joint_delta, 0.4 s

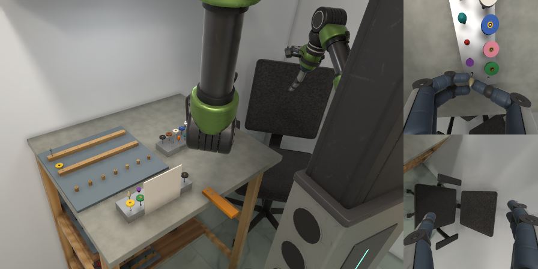R joints 15 -16 141 3 -115 4, 430 -311 260, 73 -20 -65, 61 -23 76, 126, tips 0 -75 146, 12 74 147, -12 74 147. L joints -35 3 90 -28 -63 -134, 481 1 49, 0 0 -100, 100 9 0, 1, tips 0 10 129, 12 -10 131, -12 -7 130. Torso joints 784. Base. Camera -324 471 629, 72 -42 -55, -45 -89 9

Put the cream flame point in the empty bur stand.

Rt500500500i500500500m500500500 L500502475494521513503t500502500i500498500m500498499 B500500500
